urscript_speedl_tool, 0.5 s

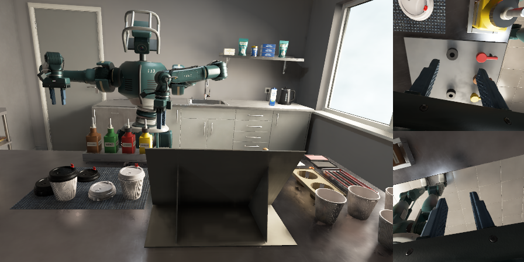R -682 205 1143, 0 100 0, -100 0 -7, 36. L -151 266 1023, -3 100 0, 10 0 99, 58. Base. Camera 467, 1 27 96, 100 -5 0

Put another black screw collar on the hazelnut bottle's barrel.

speedl(in_tool([0.000, 0.000, 0.000, 0.00, 0.00, 0.00]), a=5) # right
rq_move(172) # right
speedl(in_tool([-0.084, -0.023, 0.034, 0.00, 0.02, -1.18]), a=5) # left
rq_move(120) # left
set_base([0.000, 0.000, 0.000])
